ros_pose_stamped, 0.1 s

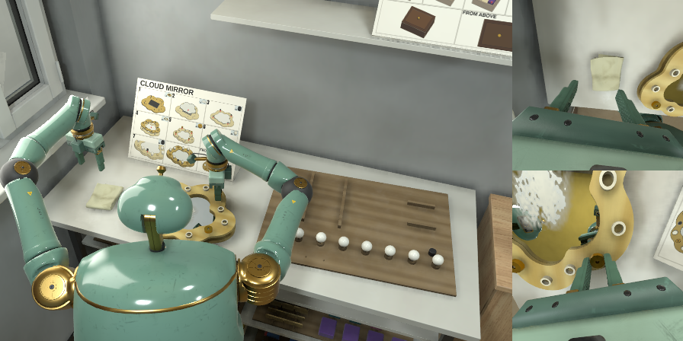R 602 -142 55, 0 0 -100, 100 -7 0, 25. L 674 269 141, 0 -1 -100, -46 -89 0, 70. Base. Camera -585 -162 1163, 76 -7 -65, -7 -100 2
right_pose: {position: {x: 0.6022, y: -0.1423, z: 0.0547}, orientation: {x: -0.731, y: -0.682, z: 0.001, w: 0.001}}
right_gripper: {position: 0.0247}
left_pose: {position: {x: 0.6743, y: 0.2694, z: 0.1414}, orientation: {x: 0.971, y: -0.239, z: 0.001, w: 0.003}}
left_gripper: {position: 0.0698}
base: {forward: 0.0000, left: 0.0000, turn_left: 0.000}

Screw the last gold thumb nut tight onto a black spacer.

right_pose: {position: {x: 0.6029, y: -0.1422, z: 0.0530}, orientation: {x: -0.793, y: -0.609, z: 0.001, w: 0.002}}
right_gripper: {position: 0.0000}
left_pose: {position: {x: 0.6744, y: 0.2693, z: 0.1411}, orientation: {x: 0.971, y: -0.239, z: 0.001, w: 0.003}}
base: {forward: -0.0002, left: 0.0000, turn_left: 0.000}
